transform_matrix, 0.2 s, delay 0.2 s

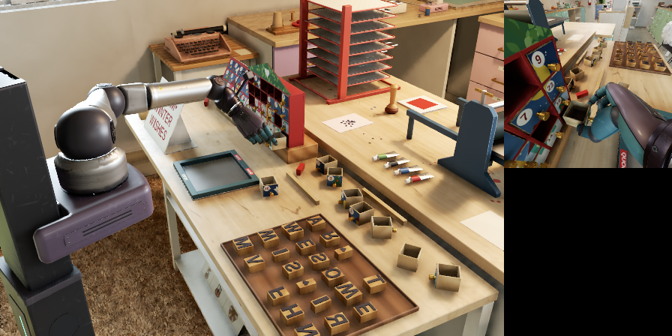R 691 116 84, 57 -18 -80, -30 -95 0, 25, tips 16 18 124, 15 72 125, 6 45 63, -10 43 55, -22 41 51. Base. Camera -316 -928 788, 58 65 -49, 74 -67 -3
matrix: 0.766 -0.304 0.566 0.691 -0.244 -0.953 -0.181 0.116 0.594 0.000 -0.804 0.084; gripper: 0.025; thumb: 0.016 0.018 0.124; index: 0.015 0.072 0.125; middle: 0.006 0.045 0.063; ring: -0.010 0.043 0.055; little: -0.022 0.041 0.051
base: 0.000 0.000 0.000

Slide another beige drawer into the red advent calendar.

matrix: 0.747 -0.286 0.600 0.693 -0.215 -0.958 -0.189 0.112 0.629 0.012 -0.777 0.084; gripper: 0.010; thumb: 0.016 0.030 0.122; index: 0.016 0.060 0.123; middle: 0.006 0.044 0.064; ring: -0.010 0.044 0.055; little: -0.021 0.041 0.052
